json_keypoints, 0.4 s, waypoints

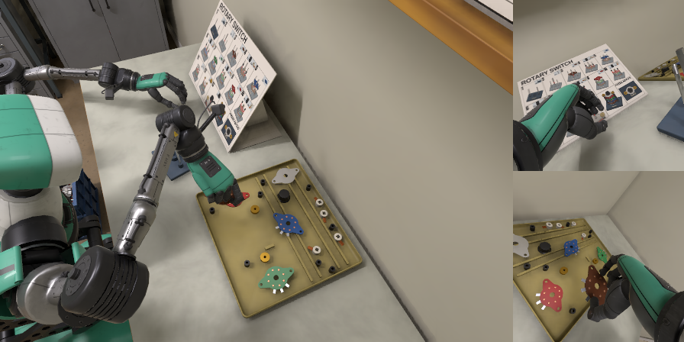R 553 -188 131, 0 -1 -100, 37 -93 1, 31, tips 16 16 110, 16 78 111, 6 45 63, -10 43 56, -22 42 51. L 569 224 78, 50 -43 -75, -75 22 -63, 20, tips 15 -30 124, 21 -64 125, 4 -65 125, -12 -65 122, -27 -67 109. Base. Camera 432 -577 806, 27 51 -82, 89 -45 2
{"right": {"points": [552.7, -187.4, 251.1, 543.7, -164.8, 130.9, 562.3, -211.9, 131.3], "thumb": [15.5, 15.6, 109.6], "index": [15.8, 78.0, 110.8], "middle": [6.1, 44.5, 63.4], "ring": [-9.8, 42.8, 56.3], "little": [-21.7, 41.9, 51.1]}, "left": {"points": [508.9, 275.8, 168.1, 554.5, 228.4, 65.9, 584.2, 219.8, 90.8], "thumb": [14.8, -29.5, 124.3], "index": [21.0, -63.8, 125.2], "middle": [4.1, -64.6, 124.9], "ring": [-12.4, -65.0, 121.7], "little": [-27.4, -67.1, 109.3]}, "base": [0.0, 0.0, 0.000]}

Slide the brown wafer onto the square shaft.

{"right": {"points": [540.3, -142.3, 283.3, 528.0, -131.7, 163.1, 555.1, -154.4, 163.6], "thumb": [15.5, 19.7, 108.8], "index": [16.4, 74.0, 109.9], "middle": [6.1, 44.5, 63.3], "ring": [-9.9, 42.9, 56.1], "little": [-21.4, 41.9, 51.0]}, "left": {"points": [508.9, 275.6, 167.9, 554.3, 228.2, 65.5, 584.2, 219.5, 90.6], "thumb": [14.8, -29.3, 124.3], "index": [21.0, -64.0, 125.3], "middle": [4.1, -64.1, 124.9], "ring": [-12.5, -65.2, 121.7]}}
